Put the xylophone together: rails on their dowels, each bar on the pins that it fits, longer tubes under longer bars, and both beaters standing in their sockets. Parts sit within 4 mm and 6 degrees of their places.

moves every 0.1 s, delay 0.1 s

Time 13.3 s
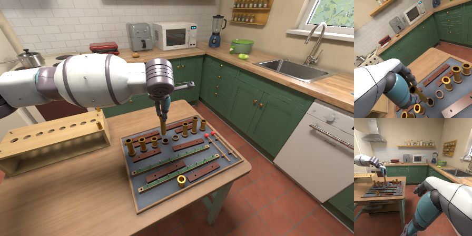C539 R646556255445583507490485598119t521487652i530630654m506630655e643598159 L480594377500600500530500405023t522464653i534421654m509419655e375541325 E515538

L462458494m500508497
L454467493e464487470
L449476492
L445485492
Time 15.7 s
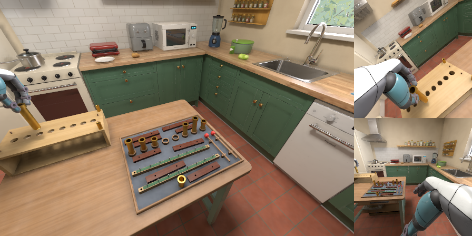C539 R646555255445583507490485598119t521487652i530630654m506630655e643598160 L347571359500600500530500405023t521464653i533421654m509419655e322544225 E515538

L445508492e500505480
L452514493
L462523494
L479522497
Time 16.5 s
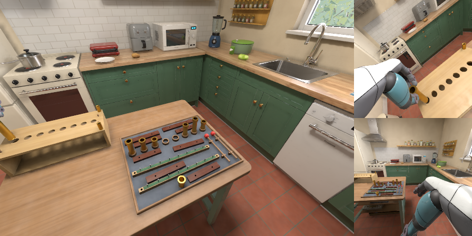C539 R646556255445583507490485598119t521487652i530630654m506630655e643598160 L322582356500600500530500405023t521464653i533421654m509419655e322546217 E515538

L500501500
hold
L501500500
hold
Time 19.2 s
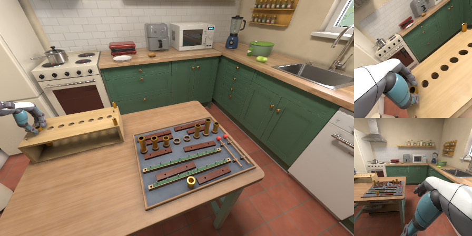C539 R649557226447583518509485598119t521487652i530630654m506630655e627598133 L350610387500600501511501401023t521464653i533421654m509419655e323548249 E526538

E573500
hold
hold
hold
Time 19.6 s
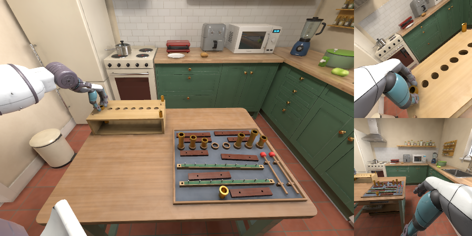C539 R644557188453583530533485593119t521487652i530630654m506630655e599598104 L394610418500600501486501401023t521464653i533421654m509419655e334548291 E540538

hold
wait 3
Lt500494498i500503499m500504498
Lt499500500i500501500m500501500
Lt500501500i500499500m500499500
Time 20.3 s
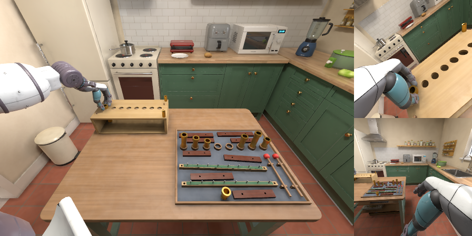C539 R644557187453583530533485593119t521487652i530630654m506630655e599598103 L395610419500600501486501401024t521465653i534421654m509419655e334548293 E540538

hold
Lt500501500i500498500m500499500
Lm500499500
Lt500505500i500495500m500495500
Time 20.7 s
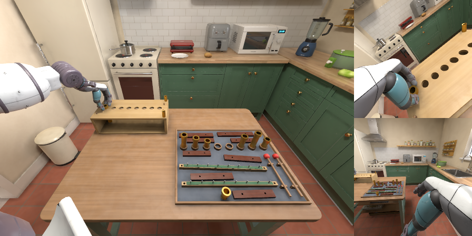C539 R644557187453583530533485593119t521487652i530630654m506630655e599598103 L395610419500600501486501401027t521465653i534419654m509417655e334548293 E540538

Lt500510500i500492500m500492499
Lt500511500i500492500
Lt501510500m500497500
hold
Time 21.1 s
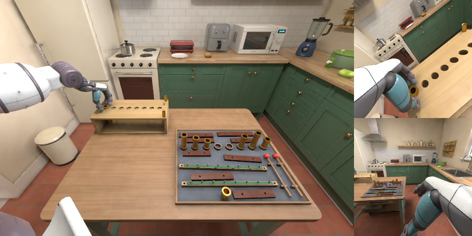C539 R644557187453583530533485593119t521487652i530630654m506630655e599598103 L395610419500600501486501401046t521477653i534411654m509409654e334548293 E540538

Lt500499500
L501495500
L501487500t500496500
L509479498
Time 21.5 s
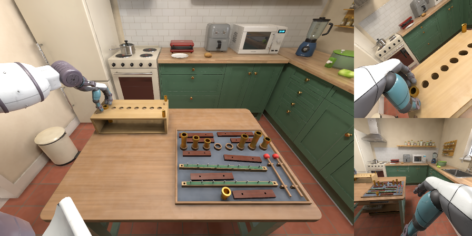C539 R644557187453583530533485593119t521487652i530630654m506630655e599598103 L395608419500600501485501401045t522476653i534410654m509409655e334548292 E540538

L522475494
L537476490e504499510
L549483488e506500515
L554490487e509500521
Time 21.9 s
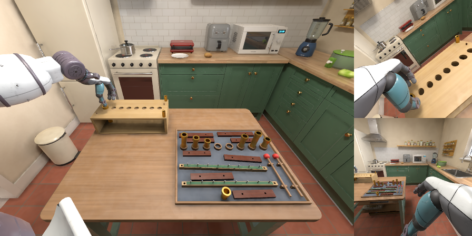C539 R643556187453583530533485593119t521487652i530630654m506630655e599598103 L406599416501600501486501401044t522475653i534410654m509409655e335547294 E540538

L554494487e510497522
L553497487e512496525
L554499487e514497528
L556499487e517497531
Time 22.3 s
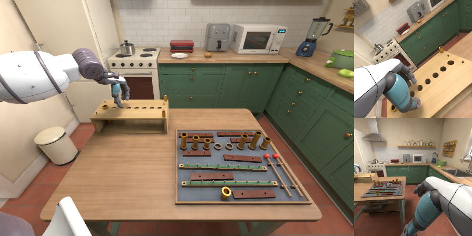C539 R643557187454583530533485593119t521487652i530630654m506630655e599598103 L431597410500600501486501401044t522475653i534410654m509409655e340546306 E540538

L556501487
L555502487
L554502486
L554501486
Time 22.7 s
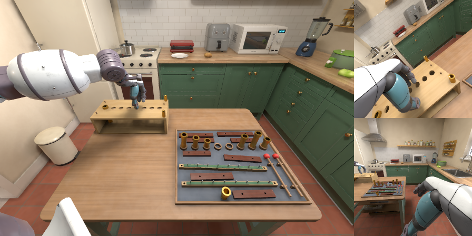C539 R643557187453583530533485593119t521487652i530630654m506630655e599598103 L451597405500600501486501401044t522475653i534410654m509409655e346544316 E540538

L555500487
L555499487
L555500487
L555501487
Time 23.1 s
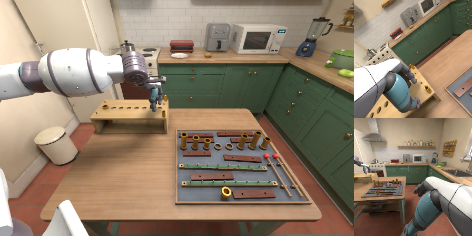C539 R643557187453583530533485593119t521487652i530630654m506630655e599598103 L476597399500600501486501401044t522475653i534410654m509409655e361542335 E540538

L555501486e541494537
L555502486e544492535
L556500487
L555501486
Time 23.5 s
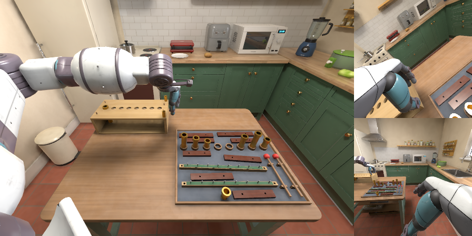C539 R644557187454583530533485593119t521487652i530630654m506630655e599598103 L496598394500600501486501401044t522475653i534410654m509409655e375540346 E540538

L554500485
L553499485499500500500e550495526
L554499486e553493524
L555499486e554494521
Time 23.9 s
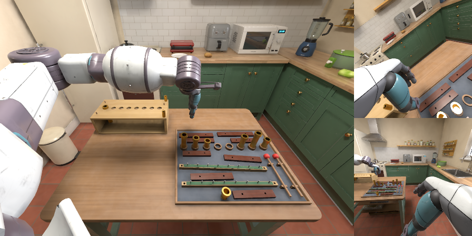C539 R643557187454583530533485593119t521487652i530630654m506630655e599598103 L521598387500600500486500401044t522475653i534410654m509409655e401538360 E540538

Re500500500 L555501486e556497519
L555501487e556499516
L555504487e559499513
L557497488
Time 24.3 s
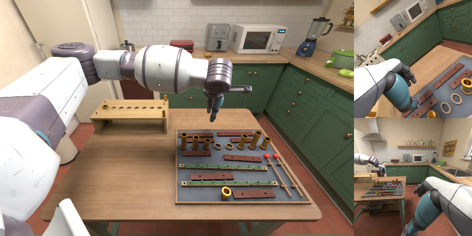C539 R643557187453583530533485593119t521487652i530630654m506630655e599598103 L544598382500600500486500401044t522475653i534410654m509409655e424537367 E540538

L555501487
L553504486e556501504
L554503485e557498501
L554504485
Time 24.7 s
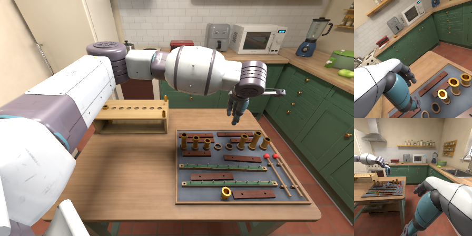C539 R643557187453583530533485593119t521487652i530630654m506630655e599598103 L566599376500600499486499401044t522475653i534410654m509409655e448536369 E540538

L554506485
L550513487e551507494
L545518489e544508493
L533520492e532509494
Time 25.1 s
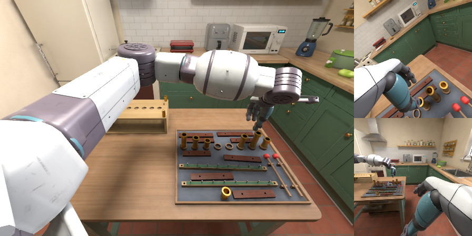C539 R643557187453583530533485593119t521487652i530630654m506630655e598598103 L587603371500600499486499401044t522475653i534410654m509409655e470539367 E540538

L517519496
L505514500
L501507501
L501502500
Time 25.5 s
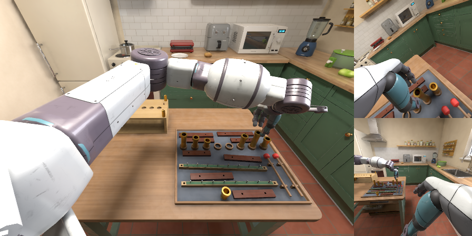C539 R643556187454583530533485593119t521487652i530630654m506630655e599598103 L592609370500600500486500401044t522475653i534410654m509409655e475542365 E540538

hold
L501500500
hold
hold
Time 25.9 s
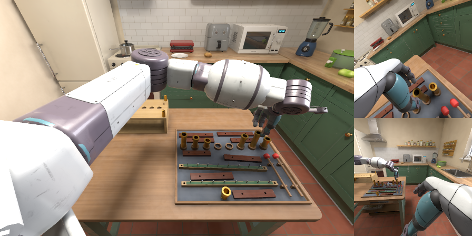C539 R643556187453583530533485593119t521487652i530630654m506630655e599598103 L592609370500600500486500401044t522475653i534410654m509409655e475542366 E540538

hold
hold
L501507500
L501515500
L501518500
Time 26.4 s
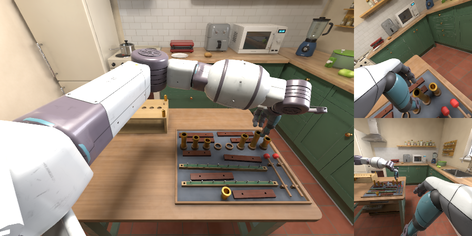C539 R643556187453583530533485593119t521487652i530630654m506630655e599598103 L592611370500600500486500401044t522475653i534410654m509409655e475544366 E540538

L500514500
L500507500
hold
hold
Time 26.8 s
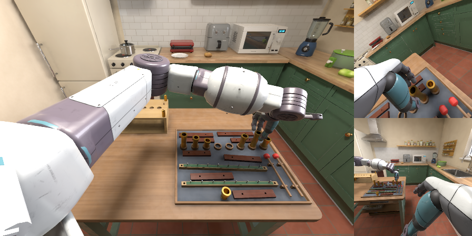C539 R643556187453583530533485593119t521487652i530630654m506630655e599598103 L592616370500600500486500401044t522475653i534410654m509409655e476546365 E540538

hold
Lt500499500i500501500m500502500
Lt500496500i500505500m500506500
Lt500492500i500508500m500509500
Lt499490500i500510500m500510500
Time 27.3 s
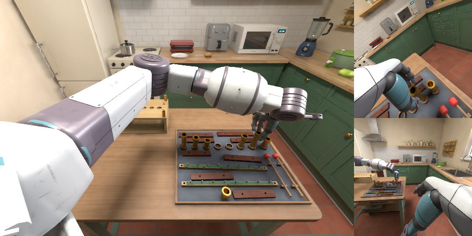C539 R643556187453583530533485593119t521487652i530630654m506630655e599598103 L592616370500600500486500401035t522471653i534415655m509415655e476546365 E540538

Lt499490500i500505500m500506500
Lt500497500i500505500m500505500
Lt500500499i500501500m500503499
Lt501494498i499503499m499505498
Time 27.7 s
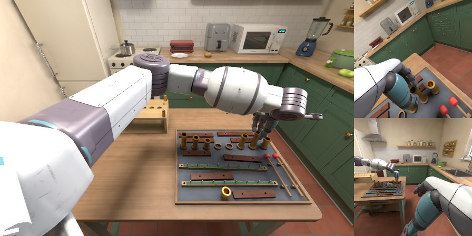C539 R643556187453583530533485593119t521487652i530630654m506630655e599598103 L592615370500600500486500401025t521466654i534421655m509420656e476546365 E540538

Lt501487497i499504499m499506497
Lt501486497i499505498m499506497
Lt501487497i499506498m500507497
Lt501490498m500507498
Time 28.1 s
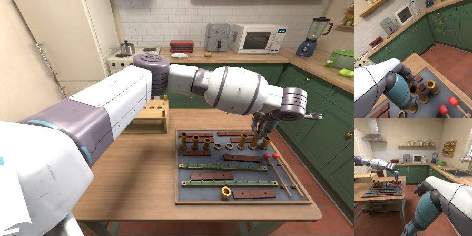C539 R643556187453583530533485593119t521487652i530630654m506630655e599598103 L592616370500600500486500401022t522465653i533422654m509421654e476546365 E540538

L500498500t500492498i500505499m500505499
L500490500e500492500
L500480501i499504499e499487500
L499465501t501490498e496481501
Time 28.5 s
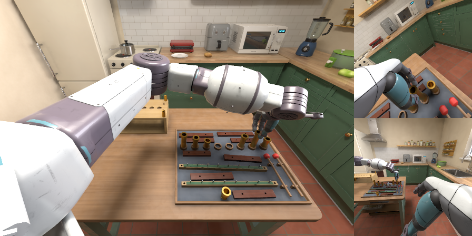C539 R643556187453583530533485593119t521487652i530630654m506630655e599598103 L592613370500600500486500401023t521465653i534422654m509421655e475545365 E540538

L497455501i499504499e495478501
L492447503t501489498i499505499m500506498e489475502
L485445505t501487497i499506498m500507497e485474502
L474452507e473478504
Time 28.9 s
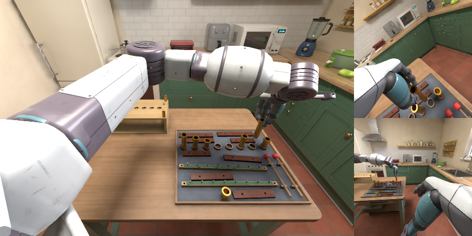C539 R643557187453583530533485593119t521487652i530630654m506630655e598598103 L589592371500600500486500401022t521465653i534422654m509421655e471534366 E540538

L465458510e466479504
L455469511e455486505
L450475513e450490504
L447486513e446497503
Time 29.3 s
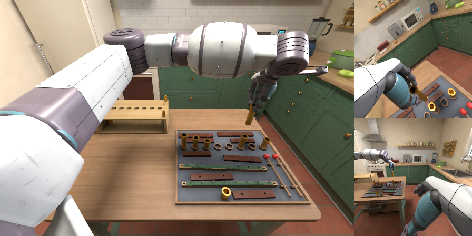C539 R644557187453583530533485593119t521487652i530630654m506630655e598598103 L575579375501600500486501401022t521465653i534422654m509422655e459528368 E540538

L448489514e446497501
L446496514e445501499
L445498514e444503496
L445499513e444505493
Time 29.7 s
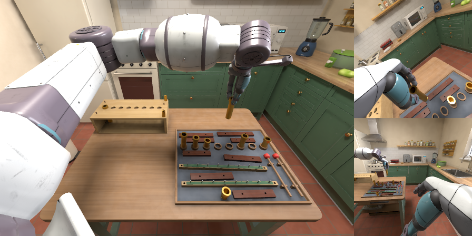C539 R643556187453583531533485593119t521487652i530630654m506630655e598598103 L553575380501600500486500401022t521465653i534422654m509422655e436527368 E540538

L445501513e444507491
L445501514e445507487
L445500516e445507485
L446500517e446508482
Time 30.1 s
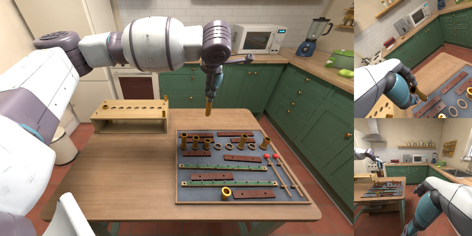C539 R644557187453583531533485593119t521487652i530630654m506630655e598598103 L530576386501600500486500401022t521465653i534422654m509422655e413530364 E540538

L446499517e448507479
L446500515e451508478
L446500515e451509475
L446500513e453509473
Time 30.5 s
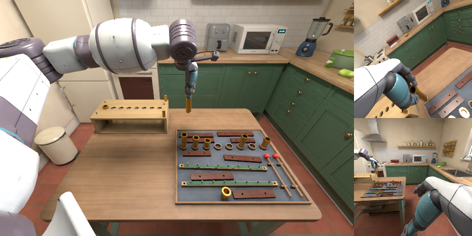C539 R643557187453583531533485593119t521487652i530630654m506630655e598598103 L508576393500600500486500401022t521465653i534422654m509422655e391533356 E540538

L446499512e455508471
L446498512
L447498513
L446499515
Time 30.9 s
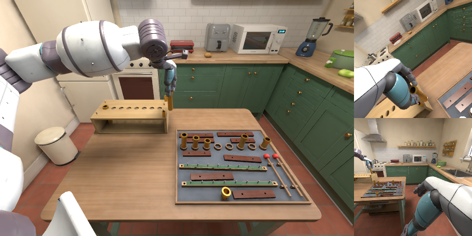C539 R644557187453583531533485593119t521487652i530630654m506630655e598599103 L486576398500600500486500401022t521465653i534422654m509422655e372537344 E540538

L445500516
L445500516
L445499515
L445499515e472510468
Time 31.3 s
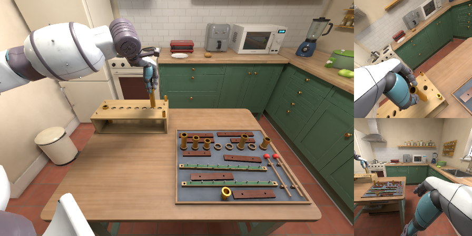C539 R644557187453583531533485593119t521487652i530630654m506630655e598599103 L460576405500600500485500401022t521465653i534422654m509422654e354542327 E540538

L446498514e475510470
L446500514e478510471
L446500514e481508471
L444504514e482508471
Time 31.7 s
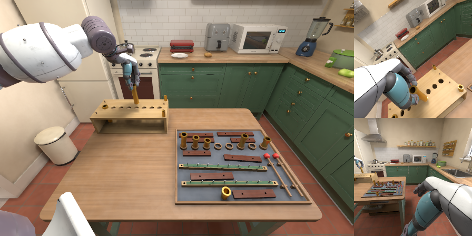C539 R643556187453583530533485593119t521487652i530630654m506630655e599598103 L441574410500600500486500401022t521465653i534422654m509422654e347544317 E540538

L444504515e485508473
L444506515e486509474
L447509513
L455516511
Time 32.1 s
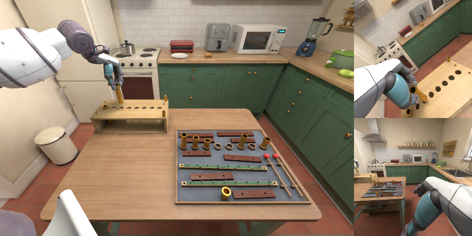C539 R644557187453583531533485593119t521487652i530630654m506630655e599599103 L415578417501600500485500401022t521465653i534422654m509422654e339549304 E540538

L466522508
L482519505
L493513502
L500507500
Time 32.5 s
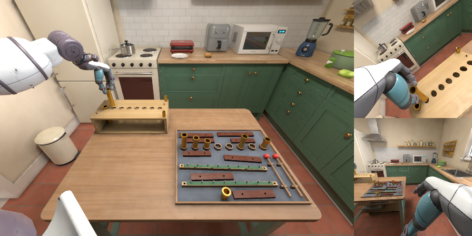C539 R644557187453583530533485593119t521487652i530630654m506630655e599599103 L406585419501600500486500401022t521465653i534422654m509422654e337549300 E540538

L500503500
hold
L500500500
hold
hold
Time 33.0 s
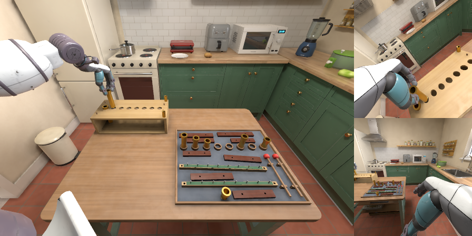C539 R644557187453583530533485593119t521487652i530630654m506630655e599598103 L406586419500600500486500401022t521465653i534422654m509422654e337549299 E540538

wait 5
L500503500500500501500e501504501
L500507500
L500511500500500501500
L500516499
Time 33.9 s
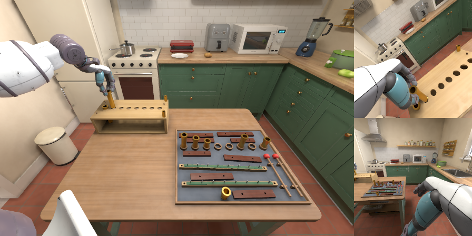C539 R644557187453583530533485593119t521487652i530630654m506630655e598598103 L406587419499600500486500401022t521465653i534422654m509422654e337550300 E540538

L501525499
L501533499
L501537500e500502498
L501536500e499503498
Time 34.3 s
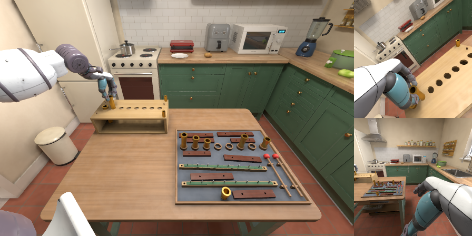C539 R644557187453583530533485593119t521487652i530630654m506630655e598598103 L406599419499600500486499401022t521465653i534422654m509422654e337549299 E540538

L501528501t500486496i499505499e501502501
L500519500
L500507500
hold
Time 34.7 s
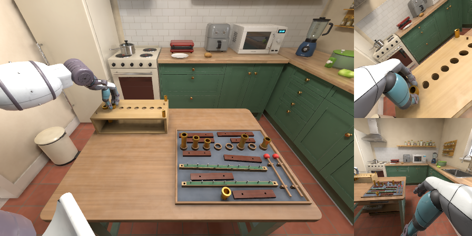C539 R644557187454583530533485593119t521487652i530630654m506630655e599598103 L406609419499600500486500401022t521464653i534422654m509421655e337550299 E540538

L500500500
hold
hold
hold
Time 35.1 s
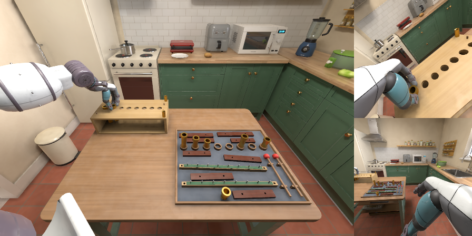C539 R644557187453583530533485593119t521487652i530630654m506630655e598598103 L406610419499600500486500401022t520464653i534421654m509421655e337550299 E540538

Lt501494499i499503499m500504499
Lt499500500i500501500m500501500
Lt500501500i500499500m500499500
hold
Lt500500499i500498500m500499500
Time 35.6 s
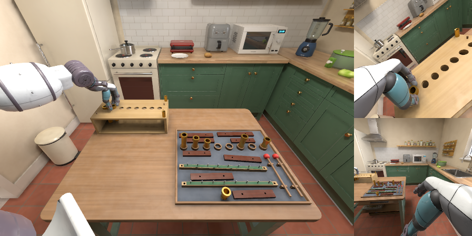C539 R644557187453583530533485593119t521487652i530630654m506630655e598598103 L406610419499600500486500401025t520466653i534421655m509420655e337550299 E540538

Lm500499500
Lt500504500i500495500m500494500
Lt501505500i500495500m500493499
Lt501504501i500496500m500496500
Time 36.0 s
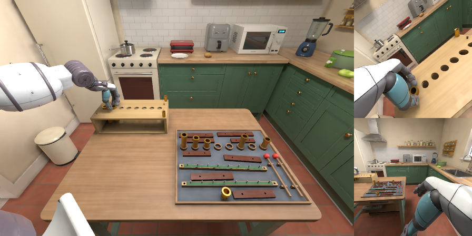C539 R644557187453583530533485593119t521487652i530630654m506630655e598598103 L406610419499600500486500401031t520468653i534417655m509416655e337550299 E540538

Li500498500m500499500
L500496500
L501488499
L508483495
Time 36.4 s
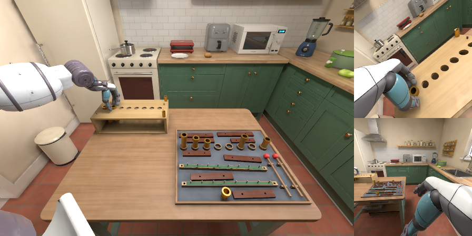C539 R644557187453583530533485593119t521487652i530630654m506630655e598598103 L406609419499600500486500401037t521471653i534414655m509413655e337550299 E540538

L521482489
L534486482e503500506
L544490478e505501510
L550494476e507498515
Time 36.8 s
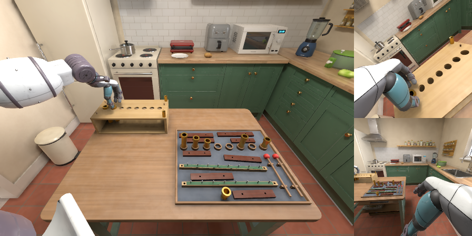C539 R644557187454583530533485593119t521487652i530630654m506630655e599598103 L414603415499600500486500401037t521471653i534414655m509413655e337549300 E540538

L553496474e509496518
L552496473e510496520
L552494474e513497523
L551495474
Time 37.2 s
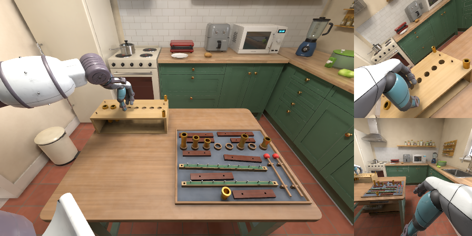C539 R643556187453583530533485593119t521487652i530630654m506630655e599598103 L437600403499600500486500401037t521471653i534414655m509413655e341548308 E540538

L553496475
L553498475
L555497475
L554497475
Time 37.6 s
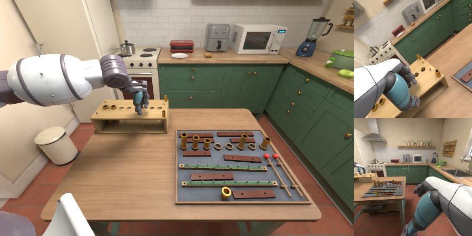C539 R644557187453583530533485593119t521487652i530630654m506630655e599598103 L459599393499600500486500401037t521471653i534414655m509413655e350544322 E540538

L553498475499501499500
L552498475
L552499474
Re500500500 L552503474500500500500e543491539
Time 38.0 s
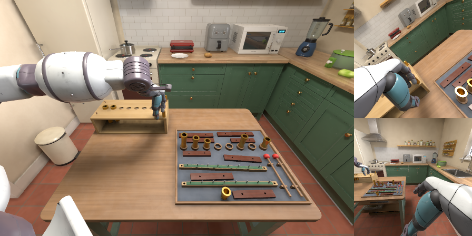C539 R644557187454583530533485593119t521487652i530630654m506630655e599598103 L481598382500600500485500401037t521471653i534414655m509413655e364542337 E540538

L552508475e548489539
L547516478e547493534
L539527481
L526530487
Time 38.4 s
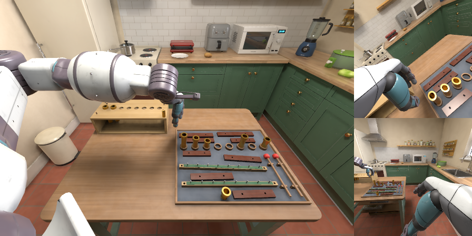C539 R643557187453583530533485593119t521487652i530630654m506630655e598598103 L499601374500600500485500401037t521471653i534414655m509413655e379539349 E540538

L512524493
L502515497
L499508499
hold
